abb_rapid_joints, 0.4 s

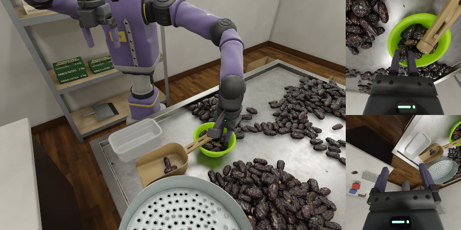R joints 114 3 -79 78 -71 106 -100, 323 58 342, 0 0 -100, 0 100 0, 68. L joints 69 67 -81 65 -95 73 -32, 363 414 78, 3 2 -100, -50 -87 -4, 16. Torso joints 430. Camera 792 362 536, -72 -19 -66, -21 98 -4
T_ROB_R: MoveAbsJ [114.4,2.8,-78.7,77.8,-71.2,105.7,-100.3], vmax, fine, tool0;
T_ROB_R: g_MoveTo 68.0;
T_ROB_L: MoveAbsJ [69.2,67.3,-80.8,65.5,-94.5,72.5,-31.6], vmax, fine, tool0;
T_ROB_L: g_MoveTo 16.3;
Set_torso [430.3];

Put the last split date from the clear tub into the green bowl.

T_ROB_R: MoveAbsJ [114.4,2.8,-78.8,77.7,-71.2,105.7,-100.3], vmax, fine, tool0;
T_ROB_L: MoveAbsJ [68.8,66.9,-80.9,64.9,-94.5,71.9,-31.7], vmax, fine, tool0;
T_ROB_L: g_MoveTo 15.2;
